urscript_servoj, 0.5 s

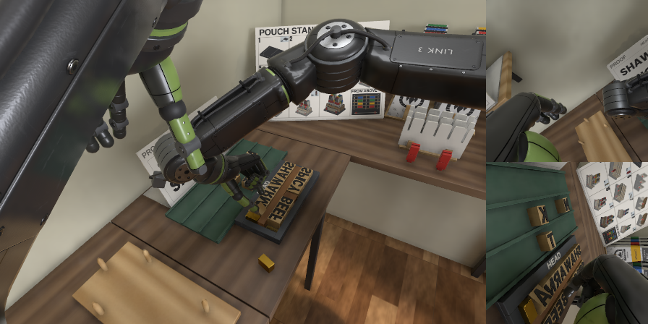R joints 93 -1 -117 61 99 -114 121, 455 -93 70, -54 -11 -83, 25 -97 -3, 21, tips 15 22 124, 15 71 125, 6 44 74, -10 40 66, -21 39 59. L joints 97 32 -56 112 71 -114 68, 448 118 352, 0 0 -100, -100 0 0, 96, tips 15 12 123, 21 -106 124, 4 -106 125, -13 -107 122, -28 -104 102. Torso joints 363. Base. Camera 240 256 514, 44 -63 -64, -85 -52 -7
servoj([1.6259, -0.0200, -2.0467, 1.0587, 1.7338, -1.9952, 2.1107]) # right
rq_move(199) # right
set_thumb([0.015, 0.022, 0.124]) # right
set_index([0.015, 0.071, 0.125]) # right
set_middle([0.006, 0.044, 0.074]) # right
set_ring([-0.010, 0.040, 0.066]) # right
set_little([-0.021, 0.039, 0.059]) # right
servoj([1.6972, 0.5641, -0.9749, 1.9517, 1.2470, -1.9879, 1.1858]) # left
rq_move(0) # left
set_thumb([0.015, 0.012, 0.123]) # left
set_index([0.021, -0.106, 0.124]) # left
set_middle([0.004, -0.106, 0.125]) # left
set_ring([-0.013, -0.107, 0.122]) # left
set_little([-0.028, -0.104, 0.102]) # left
set_torso([0.363])
set_base([0.000, 0.000, 0.0000])

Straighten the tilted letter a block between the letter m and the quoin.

servoj([1.6223, -0.1803, -2.3724, 0.7445, 2.0730, -2.0024, 2.0589]) # right
set_thumb([0.015, 0.021, 0.124]) # right
set_index([0.015, 0.072, 0.125]) # right
set_middle([0.006, 0.044, 0.075]) # right
servoj([1.6980, 0.5633, -0.9746, 1.9512, 1.2478, -1.9886, 1.1863]) # left
set_base([0.000, 0.000, 0.0002])
